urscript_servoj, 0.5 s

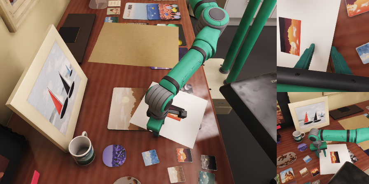R joints 69 -73 -88 60 -79 -91 74, 138 670 20, -8 -18 -98, 40 90 -19, 51. Camera 216 1123 799, 2 -65 -76, -100 -2 0
servoj([1.2031, -1.2816, -1.5337, 1.0390, -1.3866, -1.5835, 1.2928])
rq_move(153)

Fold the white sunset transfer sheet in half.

servoj([1.3499, -1.3137, -1.5344, 0.7735, -1.4705, -1.7532, 1.4135])
